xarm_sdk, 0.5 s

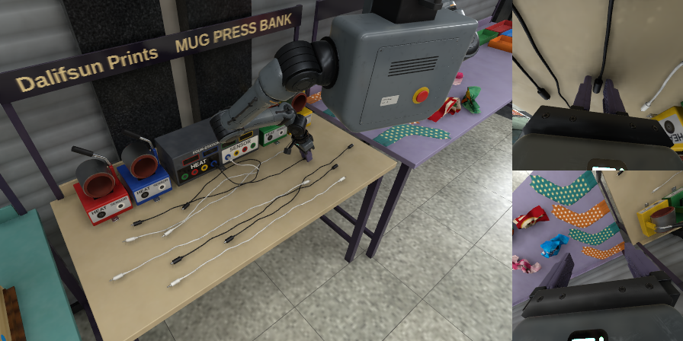R 541 -374 1342, 0 0 -100, 0 100 0, 94. L 315 31 817, 8 -35 -93, 97 25 0, 24. Base. Camera -694 587 1730, 71 -22 -66, -30 -95 0
right.set_servo_cartesian([540.7, -373.9, 1342.2, 180.0, 0.0, 180.0])
right.set_gripper_position(850)
left.set_servo_cartesian([315.2, 31.2, 817.5, -179.7, 21.0, 104.3])
left.set_gripper_position(221)
base.move(0.0, 0.0, 0.0)

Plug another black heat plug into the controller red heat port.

right.set_servo_cartesian([540.7, -374.0, 1342.3, 180.0, 0.0, 180.0])
left.set_servo_cartesian([314.8, 30.9, 817.8, -180.0, 20.5, 104.2])
left.set_gripper_position(4)
base.move(0.2, 0.0, 0.0)
